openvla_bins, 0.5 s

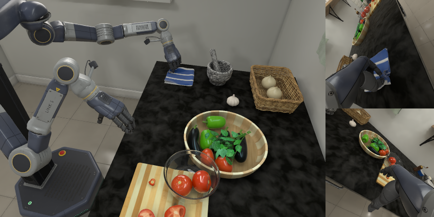R -161 51 798, -1 74 68, 98 15 -15, 96, tips 15 -12 123, 21 106 124, 4 106 125, -13 107 122, -28 104 102. L 58 -212 1285, 25 67 70, -22 -67 71, 0, tips 15 -38 123, 17 -53 124, 7 -45 63, -10 -43 56, -22 -41 51. Camera 734, 1 -73 -68

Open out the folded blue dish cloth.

128 128 128 128 128 128 255 128 128 128 128 128 128 128 128 128 128 128 128 128 128 128 121 117 111 128 128 128 0 128 128 128 128 128 128 128 128 128 128 128 128 128 128 128
